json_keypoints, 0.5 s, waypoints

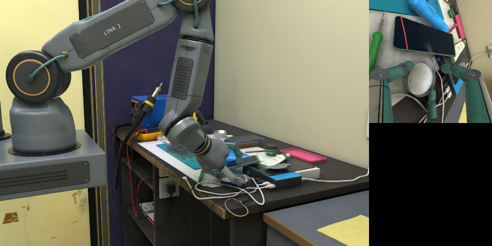R 551 -69 31, 76 20 -62, 51 -77 38, 70, tips 0 -47 146, 29 16 145, -40 28 147. Camera 5 -913 360, 41 89 -19, 91 -42 0
{"arm": {"points": [460.0, -93.2, 105.3, 528.4, -34.6, 14.2, 574.4, -103.6, 48.6], "thumb": [0.0, -46.9, 146.3], "index": [28.6, 16.3, 144.7], "middle": [-40.3, 27.7, 146.5]}}

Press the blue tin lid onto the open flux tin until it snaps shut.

{"arm": {"points": [463.0, -92.2, 150.4, 516.2, -32.1, 53.2, 568.5, -80.8, 82.3], "thumb": [0.0, -39.5, 145.8], "index": [30.9, 18.2, 145.3], "middle": [-33.8, 15.7, 145.5]}}
